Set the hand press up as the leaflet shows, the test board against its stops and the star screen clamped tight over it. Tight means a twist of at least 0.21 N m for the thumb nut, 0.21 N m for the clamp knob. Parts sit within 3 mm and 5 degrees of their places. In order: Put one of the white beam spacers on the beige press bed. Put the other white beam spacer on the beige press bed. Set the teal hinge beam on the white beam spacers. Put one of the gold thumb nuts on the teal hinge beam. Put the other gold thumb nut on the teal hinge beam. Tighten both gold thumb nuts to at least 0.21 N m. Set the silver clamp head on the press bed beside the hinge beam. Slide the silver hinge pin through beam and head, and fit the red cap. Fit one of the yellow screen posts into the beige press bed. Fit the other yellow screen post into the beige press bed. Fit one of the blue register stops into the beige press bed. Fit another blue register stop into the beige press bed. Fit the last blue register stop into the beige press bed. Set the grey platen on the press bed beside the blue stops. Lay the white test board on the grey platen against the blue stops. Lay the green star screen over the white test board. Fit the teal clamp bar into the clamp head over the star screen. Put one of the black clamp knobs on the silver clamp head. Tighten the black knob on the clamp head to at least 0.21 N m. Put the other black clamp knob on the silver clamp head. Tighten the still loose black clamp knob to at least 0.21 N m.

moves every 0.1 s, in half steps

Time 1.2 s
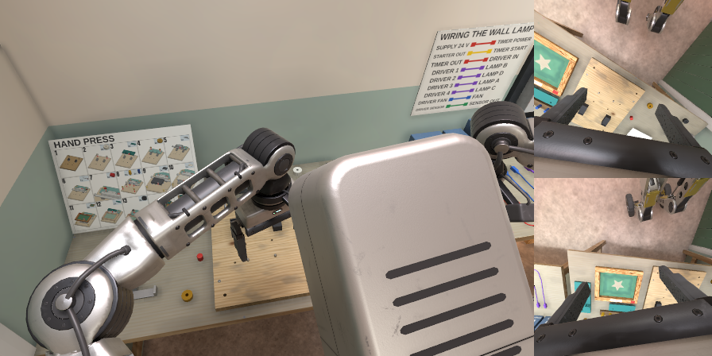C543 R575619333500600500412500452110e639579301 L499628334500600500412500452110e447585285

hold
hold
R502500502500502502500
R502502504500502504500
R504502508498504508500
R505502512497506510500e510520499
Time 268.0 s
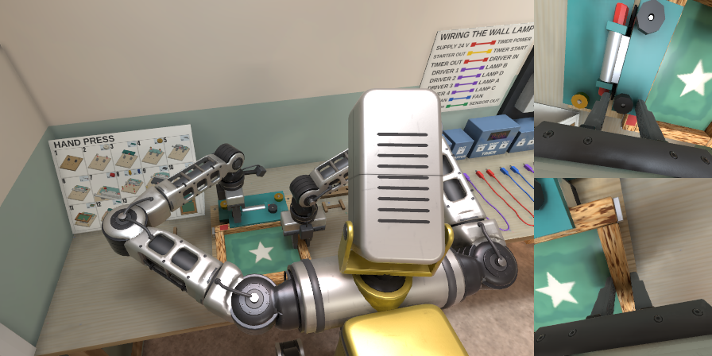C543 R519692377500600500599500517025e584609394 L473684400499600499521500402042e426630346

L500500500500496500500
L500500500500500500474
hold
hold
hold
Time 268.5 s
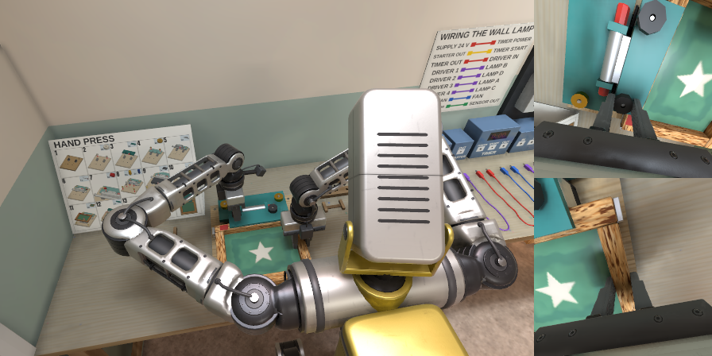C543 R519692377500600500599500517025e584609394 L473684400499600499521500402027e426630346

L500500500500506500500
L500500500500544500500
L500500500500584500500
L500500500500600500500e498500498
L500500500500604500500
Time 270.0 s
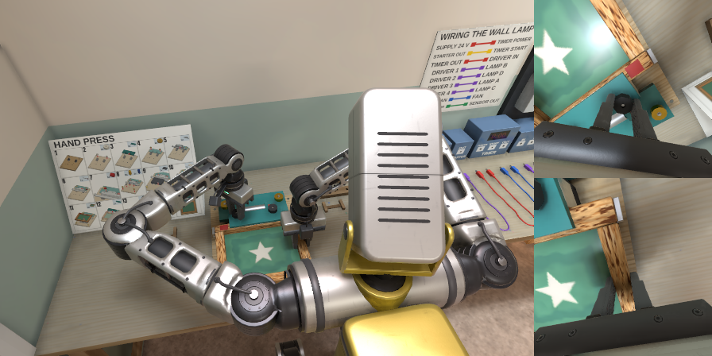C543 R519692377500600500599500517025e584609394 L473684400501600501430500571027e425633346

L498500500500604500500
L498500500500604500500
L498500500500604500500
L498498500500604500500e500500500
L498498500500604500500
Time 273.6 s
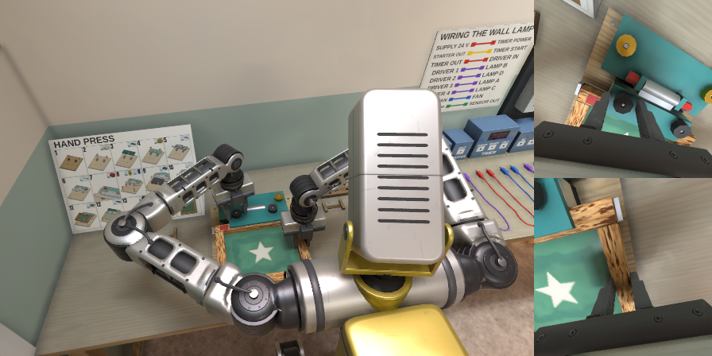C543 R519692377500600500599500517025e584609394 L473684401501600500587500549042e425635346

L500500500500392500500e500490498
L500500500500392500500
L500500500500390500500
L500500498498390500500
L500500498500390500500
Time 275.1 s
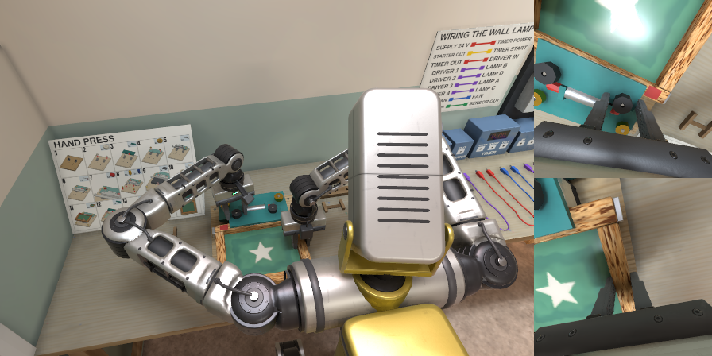C543 R519692377500600500599500517025e584609394 L473684400500600501411500455042e425632346

L500500500500390500500
L500500498500390500500
L500500500500390500500e500496500
L500500500500390500500
L500500500500392500500
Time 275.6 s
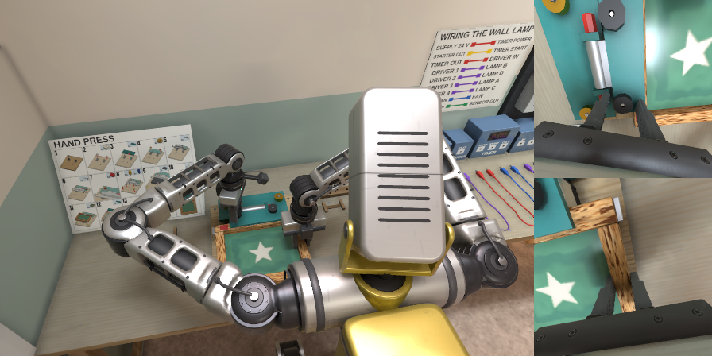C543 R519692377500600500599500517025e584608394 L473684400499600500493500400042e425631346

L500500500500416500500e500494498
L500500500500458500500
hold
hold
L500500500500502500479
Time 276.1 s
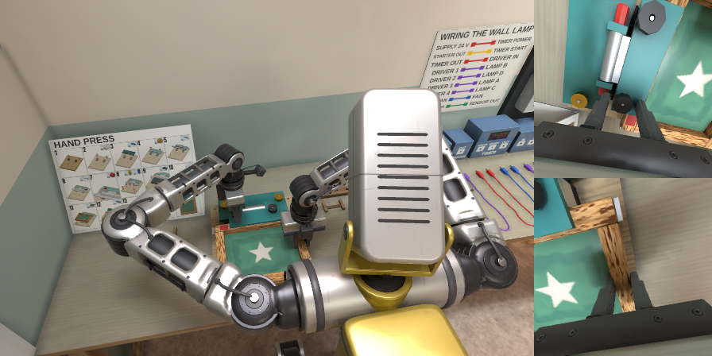C543 R519692377500600500599500517025e584609394 L473684400499600500521500402038e426630346

hold
L500500498500500500500
hold
L500500500500524500493
L500500500500566500500
L500500498500596500500
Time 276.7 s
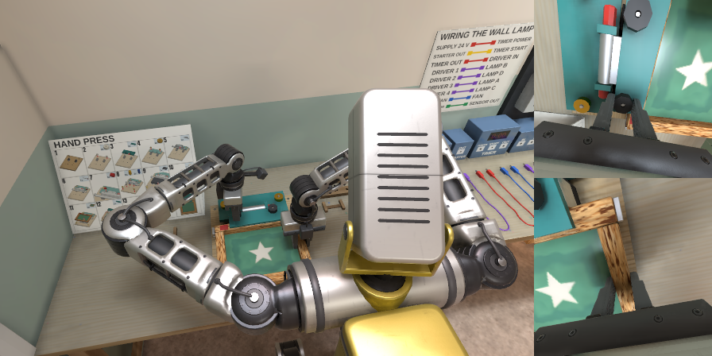C543 R519692377500600500599500517025e584609394 L473684400499600500498500400027e426631346

L500500498500604500500e500500500
L500500498500604500500
L500500498500606500500
L500500498500606500500
L500500498500606500500e500502500
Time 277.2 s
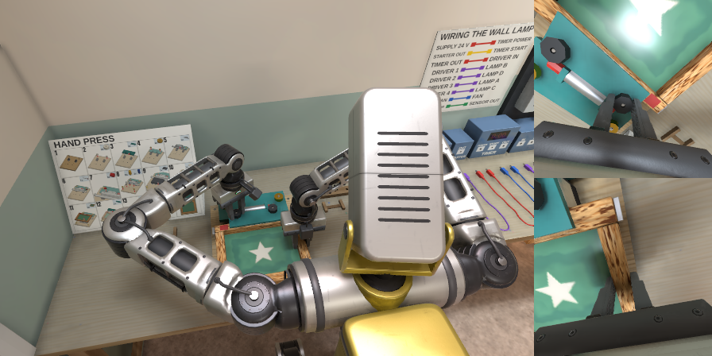C543 R519692377500600500599500517025e584609394 L473684400500600501416500446027e425632346

L500500498500606500500
L500500498500606500500
L498500498500606500500
L498500498500606500500e500496498
L498500500500606500500
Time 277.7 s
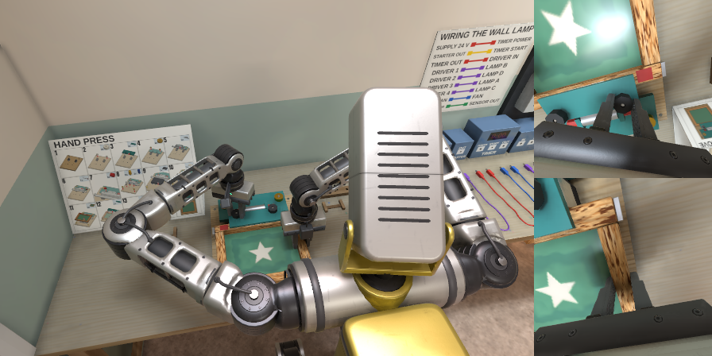C543 R519692377500600500599500517025e584609394 L473684400501600501409500542027e425632346

L500500500500604500500
L500500500500604500500
L498500500500606500500
L498500500500606500500e500500500
L498500500500606500500
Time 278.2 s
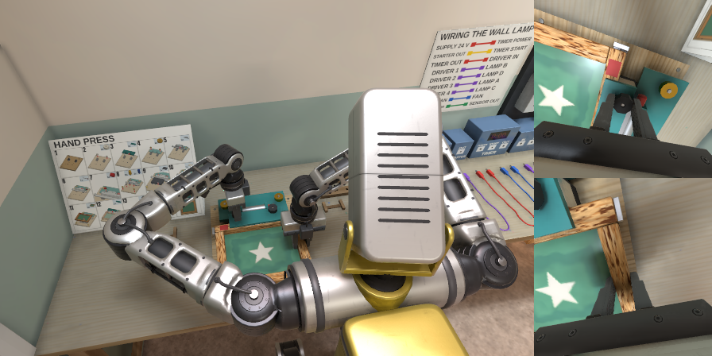C543 R519692377500600500599500517025e584609394 L472684400501600500485500599027e425634346

L498500500500606500500
L498498500500606500500
L498498500500606500500e500500500
L498500500500606500500
L498500500500582500500
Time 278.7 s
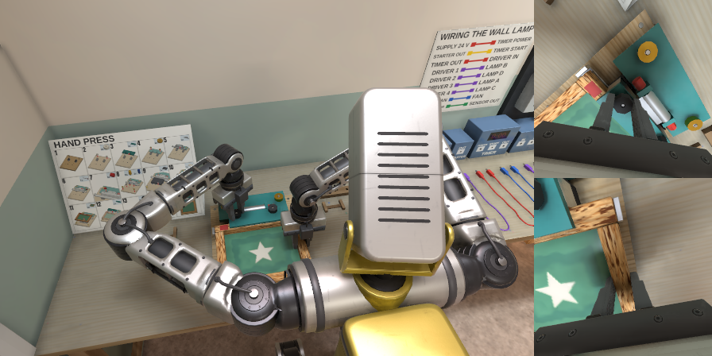C543 R519692377500600500599500517025e584609394 L472684401501600499574500567028e425635346

L500500500500542500500
L500500498
hold
hold
R500502500500500500517 L500500498500502500516
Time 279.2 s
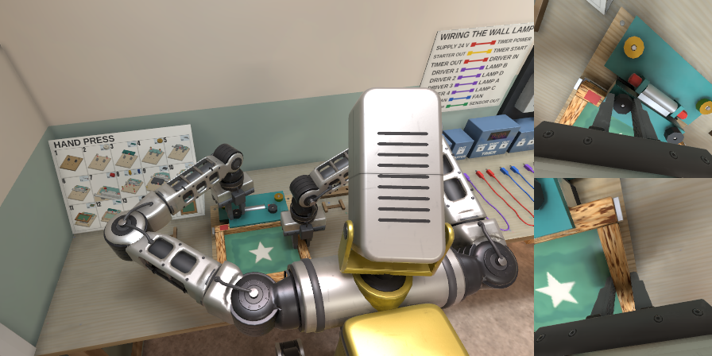C543 R519692377500600500599500517025e584609394 L472684401501600499585500553028e425635346

hold
hold
hold
R500482500 L500484500
R500452500 L500458500
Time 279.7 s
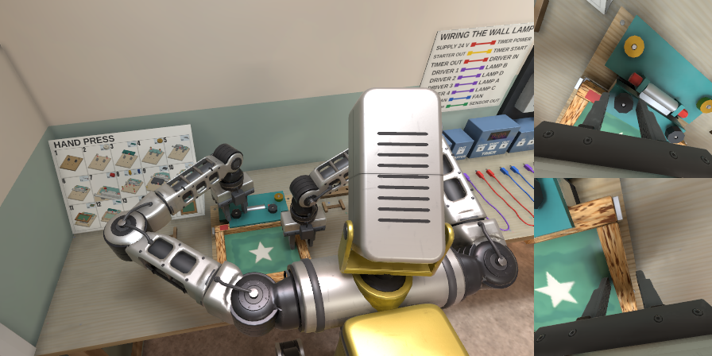C543 R519691377500600500599500517042e584608393 L472683400501600499585500552044e425635346

R506432494 L498438492
R515428481 L493428480e495472484
R524428467 L486426463e491470473
R534428458 L483424451e488474465
R539428454 L481424447
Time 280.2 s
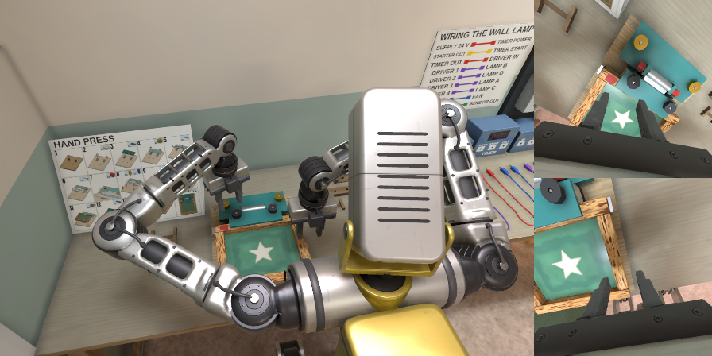C543 R524671371500600500599500517042e592598389 L470664393501600500585500552044e423628341

R537430452 L481428449
R530440460 L482442455
R524454471 L486458463
R515472483 L491476475e497488482
L497490490e501488490
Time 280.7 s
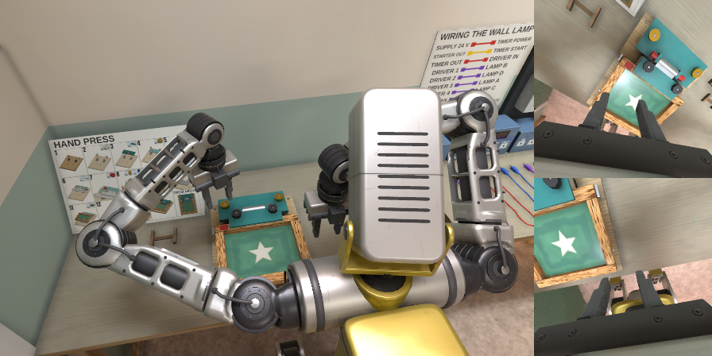C543 R532657361500600500599500517042e600591384 L466650382501600500585500552044e421624333

hold
hold
R500500500
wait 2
L500502502
hold
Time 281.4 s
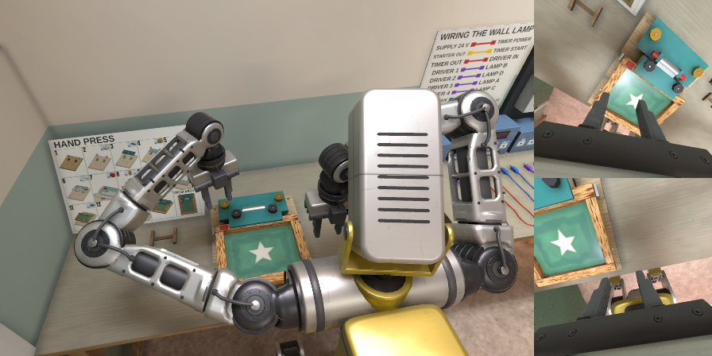C543 R532657361500600500599500517042e600592384 L466650382501600499585500552044e421624333

hold
hold
hold
hold
hold
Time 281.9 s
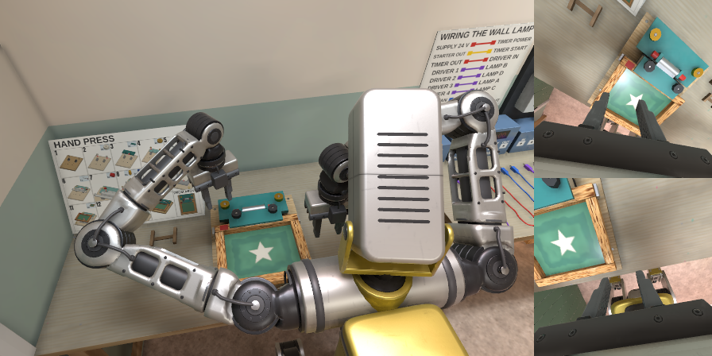C543 R532657361500600500599500517042e600592384 L466650382501600499585500552044e421624333

hold
hold
hold
hold
hold
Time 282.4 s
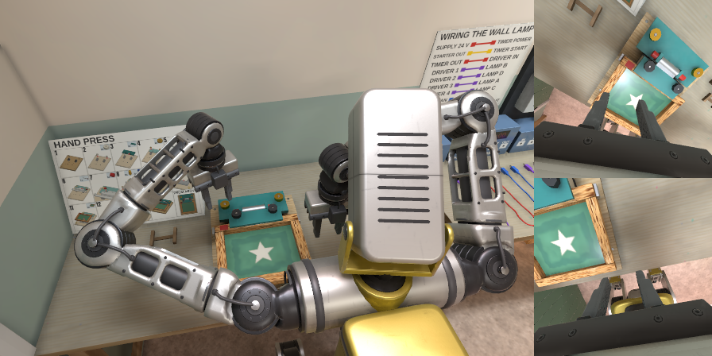C543 R532657361500600500599500517042e600592384 L466650382501600499585500552044e421624333

done
